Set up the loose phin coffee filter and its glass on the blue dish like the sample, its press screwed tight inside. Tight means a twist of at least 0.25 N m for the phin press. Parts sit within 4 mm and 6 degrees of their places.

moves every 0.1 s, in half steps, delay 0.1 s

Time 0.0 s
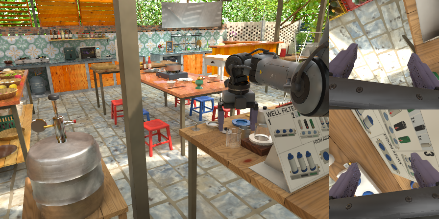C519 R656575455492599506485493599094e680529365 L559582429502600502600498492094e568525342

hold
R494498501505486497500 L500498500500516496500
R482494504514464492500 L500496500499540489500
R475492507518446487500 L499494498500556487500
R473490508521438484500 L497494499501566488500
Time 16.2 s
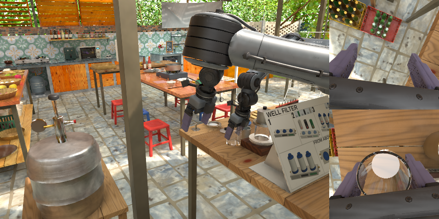C519 R581625511481595525580500560075e646519528 L526586450479594526578500562094e523506362

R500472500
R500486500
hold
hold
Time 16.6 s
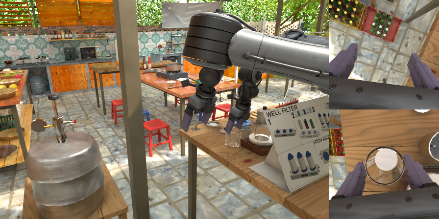C519 R581618511482595525580500560070e648515528 L526586450479594526578500562094e523506362

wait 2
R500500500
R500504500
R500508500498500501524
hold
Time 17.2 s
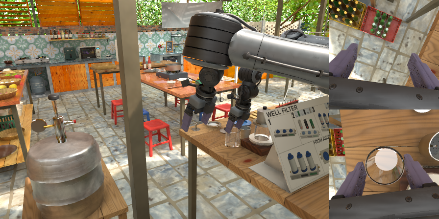C519 R581619511482595525580500560070e648515528 L526586450479594526578500562094e523506362

R500500500500500500500
hold
hold
hold
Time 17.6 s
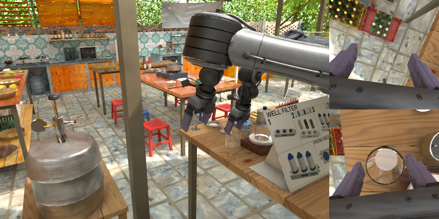C519 R581619511481595524580500560084e648516528 L526586450479594526578500562094e523506362

hold
hold
R503512497
R506526493
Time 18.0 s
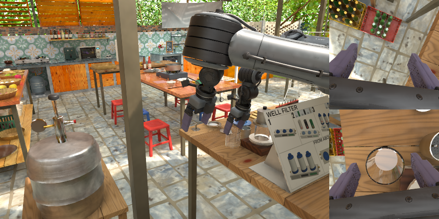C519 R581619511481595524580500560094e648516528 L526586450479594526578500562094e523506362

R502534499
R496538506
R493538510e488518497
R495532509
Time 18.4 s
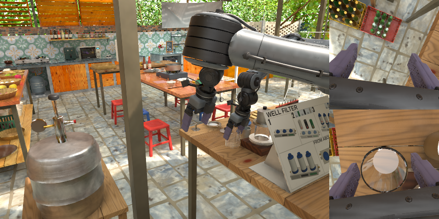C519 R581627512482595524580500560094e647520528 L526586450479594526578500562094e523506362

R495518504
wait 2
R500498500500500500473
hold
R500500500
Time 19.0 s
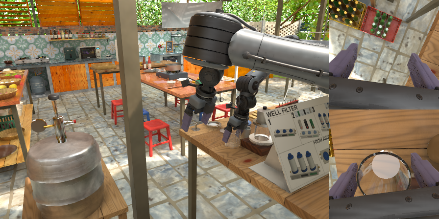C519 R580631512482595524580500560094e645522527 L526586450479594526578500562094e523506362

hold
hold
hold
hold
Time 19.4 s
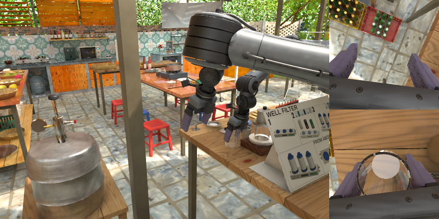C519 R580631512482595524580500560074e645522527 L526586450479594526578500562094e523506362

hold
R500498500
R500488500500500500490
R500472500
R500456500
R501448502
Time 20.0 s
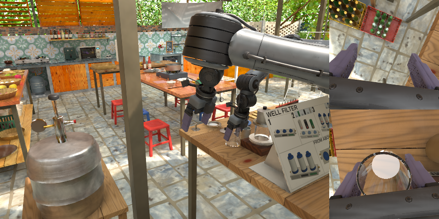C519 R580628512481595524580500561074e646521528 L526586450479594526578500562094e523506362

R498454501
R500470500
R500486500
hold
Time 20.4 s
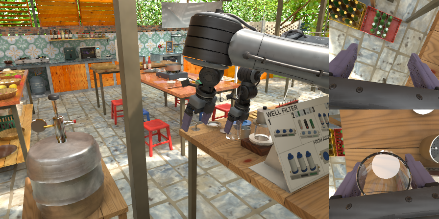C519 R580619512482595524580500560074e648516528 L526586450479594527578500562094e523506362

hold
R502488523500502500500
R505478548
R510470570500504500500e537480509
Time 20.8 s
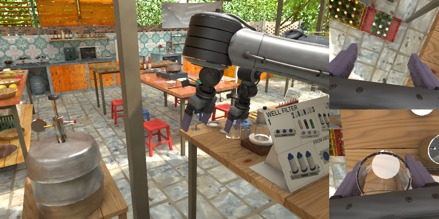C519 R580617514482595524580500560074e650515528 L526586450479594526578500562094e523506362

R516470583500508500500
R519472588501508502500
R526480591502508499500
R535490590502508499500
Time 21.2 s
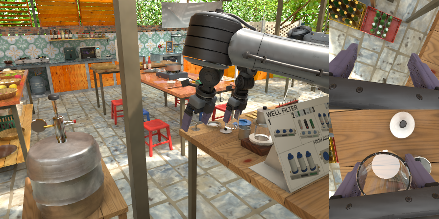C519 R584611532482595525583500556074e659512531 L526586450479594527578500562094e523506362

R540502587500508500500e552522512
R545512583500508500500
R550520580502508499500
R551522578503508501500
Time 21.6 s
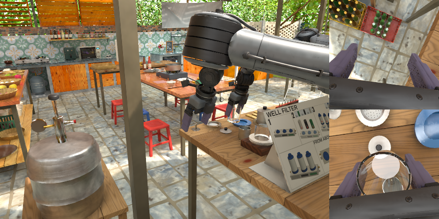C519 R592611551485595526586500551074e670516533 L526586450479594527578500562094e523506362

R553524577501508502500
R553524577500508500500e537526503
R549524572500508500500
R540522559
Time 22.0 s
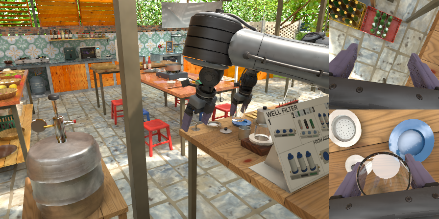C519 R604617568486595527589500546074e679520534 L526586450479594527578500562094e523506362

R532516545502504499500
R518508525
hold
hold
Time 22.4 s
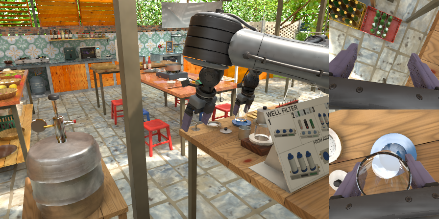C519 R611621578487595528590499543074e682523534 L526586450479594527578500562094e523506362

hold
R505500506
R508504514498500501500
R512508517
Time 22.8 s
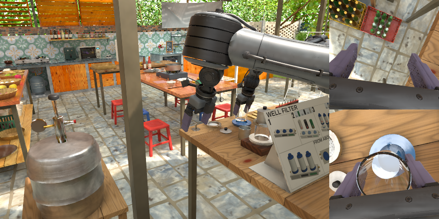C519 R612621579487595528590499543074e682523534 L526586450479594526578500562094e523506362

R512508517
R508510514
R504512509
R502514504
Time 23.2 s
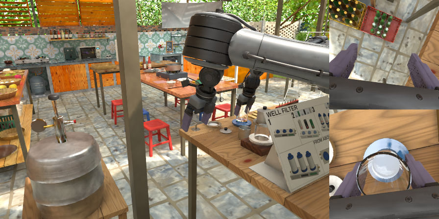C519 R614623582487595527590500543074e683524534 L526586450479594526578500562094e523506362

R501516502
R500514500
R500512500
R500510500
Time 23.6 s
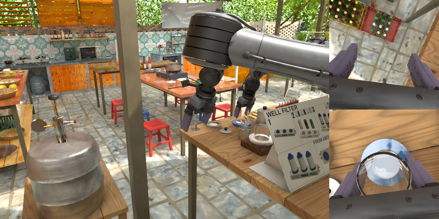C519 R614627583487595528590500543074e682526534 L526586450479594526578500562094e523506362

R500510500
hold
hold
hold
R500500500500500500520
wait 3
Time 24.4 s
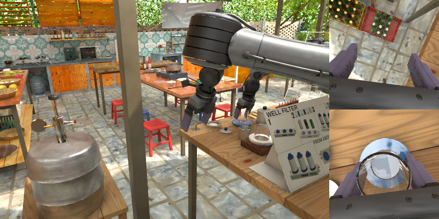C519 R614629583487595528590500543074e681527534 L526586450479594526578500562094e523506362

hold
hold
hold
hold
R501488497
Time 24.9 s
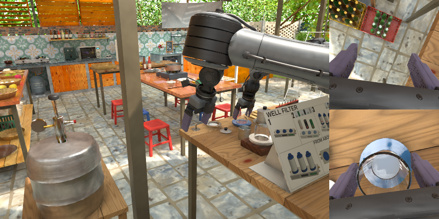C519 R614629583487595528590500543094e681527534 L526586450479594526578500562094e523506362

R505466491
R509444485
R512428479
R504430480498500501500
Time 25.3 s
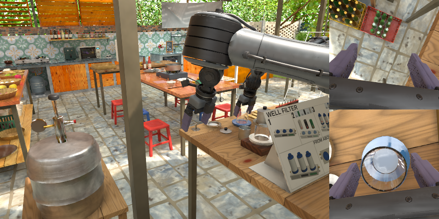C519 R615621581487595528590500543094e685524534 L526586450479594527578500562094e523506362

R491444489497500499500
R472470502494498496460e468482502
R448494517492496497460e429486504
R431506523491494495460
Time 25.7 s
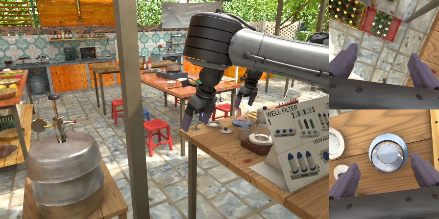C519 R613610578487596525590500544094e686520534 L526586450479594526578500562094e523506362

R419506515490494493460
R414510504490494493460
R419518495491496495500
R430534490491496495500
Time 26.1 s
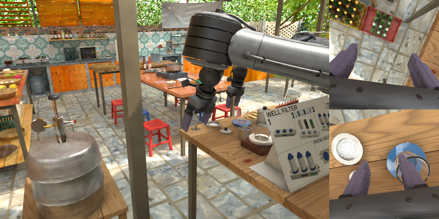C519 R596611582490598518588500548054e662520532 L526586450478594526578500562094e523506362

R439550491494496496500
R451552494495496498500
R467544495
R481528498499500498500
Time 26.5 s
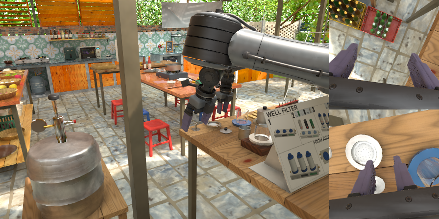C519 R582621580493599511586501550035e641528525 L526586450478594526578500562094e523506362

R494512501
hold
hold
hold
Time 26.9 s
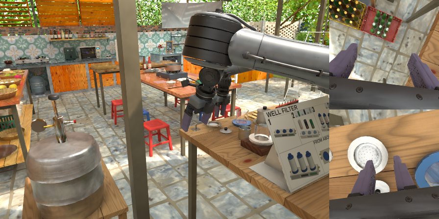C519 R580624580494599511586500550035e635532522 L526586450479594526578500562094e523506362

R498516501
R497532503
R497540503500498500500
R498540505
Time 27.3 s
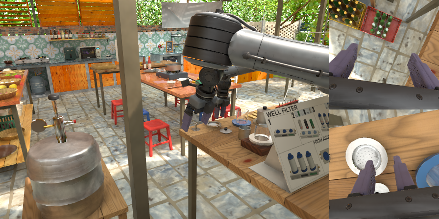C519 R579628580494599511586500550035e633535521 L526586450479594527578500562094e523506362

R498538505
R497532503
R497520503
R499506503
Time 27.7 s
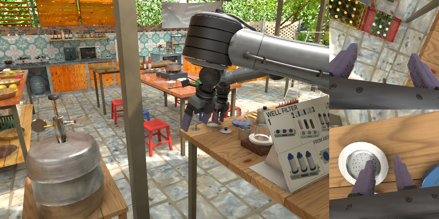C519 R579636581493599511586500551035e628544515 L526586450479594526578500562094e523506362

hold
R501498502500500500476
hold
hold
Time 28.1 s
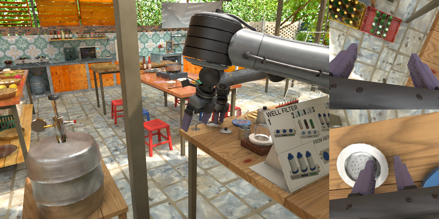C519 R579637581493599511586500551035e627545515 L526586450479594527578500562094e523506362

hold
hold
hold
hold
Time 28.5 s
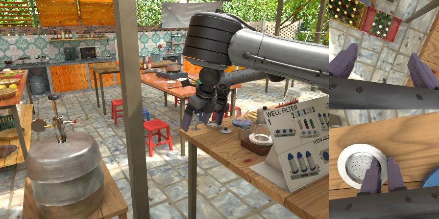C519 R579637581493599511586500551017e627545515 L526586450479594527578500562094e523506362

hold
R500498500500500500493
R500488500
R500474500
R500458500
R500448500
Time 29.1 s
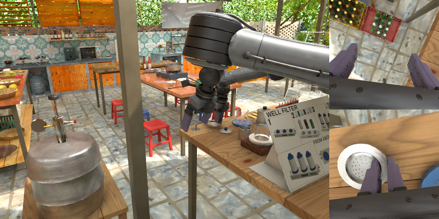C519 R579634581493599511586500551016e628542516 L526586450479594526578500562094e523506362

R500456500500500500504
R501470497
R501486497
hold
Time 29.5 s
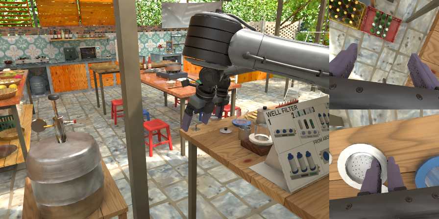C519 R579625581493599511586500551016e633534520 L526586450479594527578500562094e523506362

hold
hold
hold
R515488504500502500500
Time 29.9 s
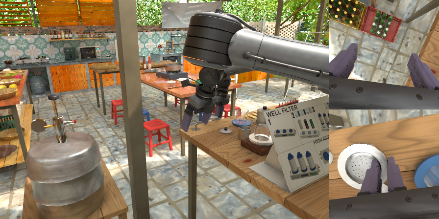C519 R579624581493599511586500551016e633534520 L526586450479594526578500562094e523506362

R533474509
R557458514500504500500
R571448511500504500500
R581446505498504501500
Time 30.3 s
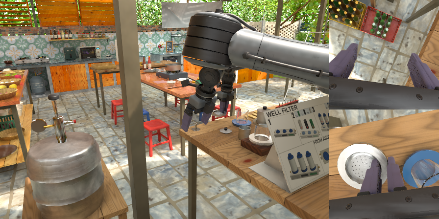C519 R588617583494599512587500549016e643528526 L526586450479594527578500562094e523506362

R586450496498504501500e610452529
R589464488500506500500e610462520
R589480483499506498500e602486512
R574494484497506499500e578500506
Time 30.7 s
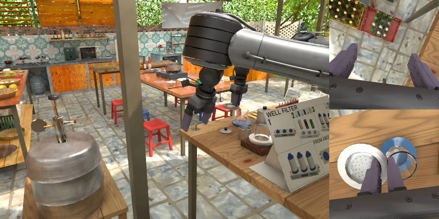C519 R607608582494599512589500546016e667518533 L526586450479594527578500562094e523506362

R551502487e554502502
R525502493e529500500
R506500499
hold
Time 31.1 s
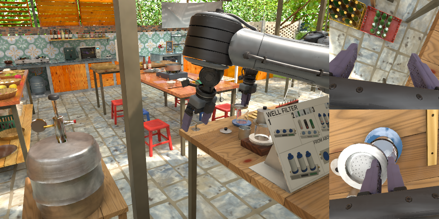C519 R617608579494599511590500544016e680518534 L526586450479594527578500562094e523506362

hold
R510502508
R521506517
R526508519
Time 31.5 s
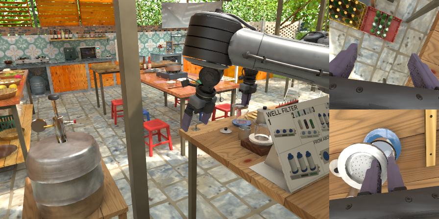C519 R618608581494599511590500544016e680519534 L526586450479594526578500562094e523506362

R524510520
R518512516
R513514509
R507514506
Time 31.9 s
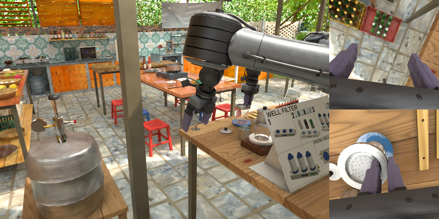C519 R623611585494599511590500544016e682520534 L526586450479594527578500562094e523506362

R503514501
R500514500
R500514500
R500512500
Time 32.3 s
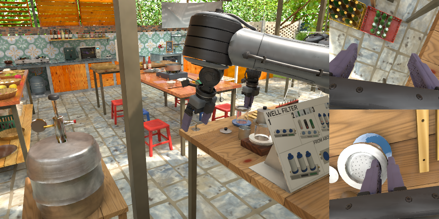C519 R624614585494599511590500544016e682521534 L526586450479594526578500562094e523506362

R500510500
hold
R500502500
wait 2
R499502498502500499515
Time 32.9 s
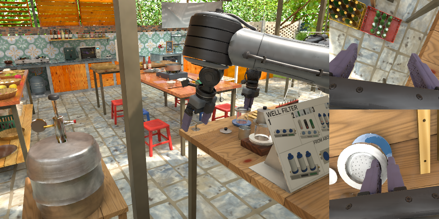C519 R624615585494599511590500544016e682522534 L526586450479594527578500562094e523506362

R499502498502500499512
R500502500
hold
hold
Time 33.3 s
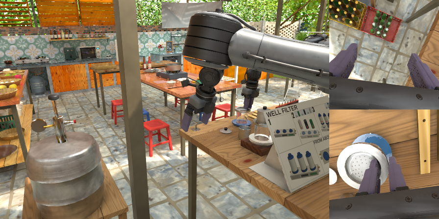C519 R624616585494599512590500544027e682522534 L526586450479594527578500562094e523506362

hold
R501488497
R502468495
R498456490501496502500
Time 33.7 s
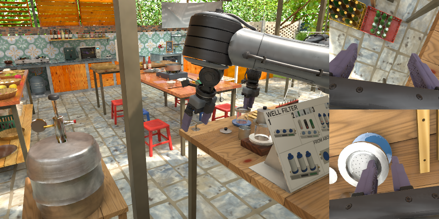C519 R624614584495599512590500544028e683522534 L526586450479594526578500562094e523506362

R493462479501490502500
R483476459502476504540
R471492432503456507540
R466504412507444510540e549500493
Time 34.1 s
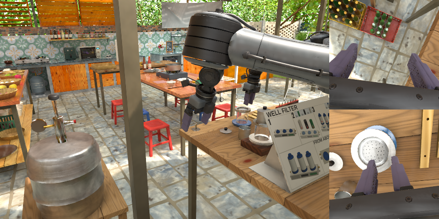C519 R621607578490599512583501556028e688519533 L526586450479594527578500562094e523506362

R470510401508442512540e549500491
R472514401505442511531e541508492
R472522401505442511500e532516494
R473530402507444510500e524512495
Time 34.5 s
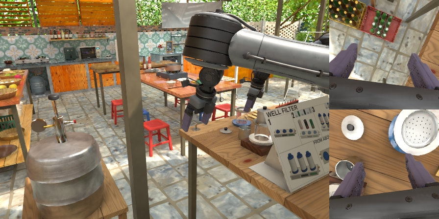C519 R614609556477597510550503587077e698520532 L526586450479594526578500562094e523506362

R472536405507446510500
R472536414504452509500
R476532428503462507500
R485520452503474505500
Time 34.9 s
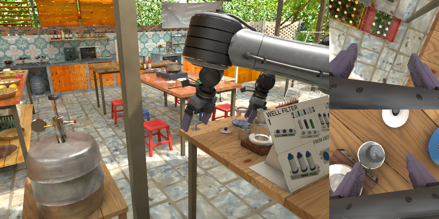C519 R608617536468595504514500599077e700523531 L526586450479594526578500562094e523506362

R493508481
R498502496
R500500500498500501500
R500500500
